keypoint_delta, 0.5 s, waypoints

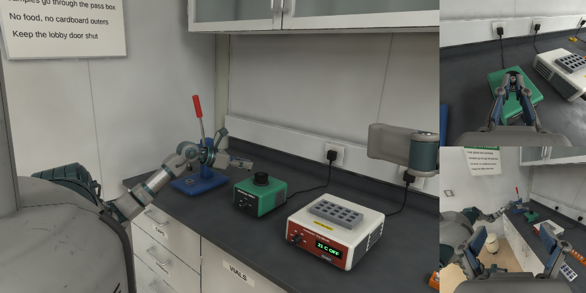R 168 67 245, -32 11 94, 94 -2 33, 96. L 101 399 1011, 91 29 28, 30 0 -96, 10. Base. Camera 573, 0 31 95, 100 -1 0

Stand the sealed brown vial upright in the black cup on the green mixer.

R500500500500500499500500499 L544513511496499511502499492 B500500500
